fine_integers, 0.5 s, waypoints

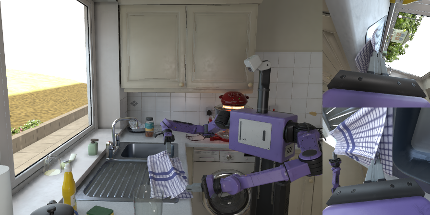R 315 -505 65, 38 55 -75, -43 -61 -67, 2. L 613 -47 63, 49 -84 -24, 12 -21 97, 2. Camera 1502 753 634, -66 -74 -15, -75 66 0
31462,-50481,6453,-23182,7309,-2782,192,61288,-4681,6294,17720,4730,3724,181

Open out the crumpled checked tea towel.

32290,-51245,7388,-23079,7636,-2849,0,62537,-5632,7197,17742,4784,3739,0
